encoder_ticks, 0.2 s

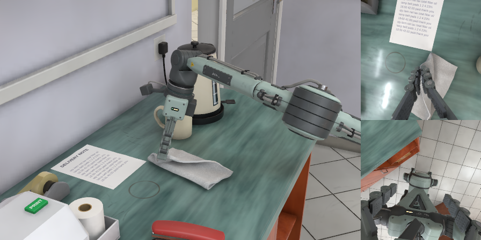R joints 153 15 -98 88 -29 102 -105, 332 27 259, 0 0 -100, 0 -100 0, 116. L joints 22 120 -27 84 105 -84 50, 359 709 54, 5 25 -97, 93 -36 -5, 3. Torso joints 216. Camera -591 962 614, 86 -27 -43, -30 -95 -1
3792,2223,931,3048,1715,3203,848,116,2298,3418,1737,3004,3246,1097,2621,3,216

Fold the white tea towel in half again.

3791,2223,931,3048,1715,3203,848,116,2245,3422,1797,3020,3215,1087,2566,0,216
